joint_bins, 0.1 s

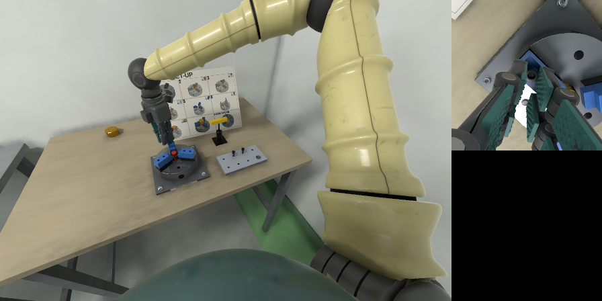R joints 130 22 56 106 -56 -68 -54, 668 13 122, -1 0 -100, -86 -51 1, 12. Torso joints 530. Base. Head -21 44. Camera 127 -30 523, 67 -26 -69, -36 -93 0

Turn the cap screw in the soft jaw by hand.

133 123 120 126 136 134 166 0 128 128 128 128 128 128
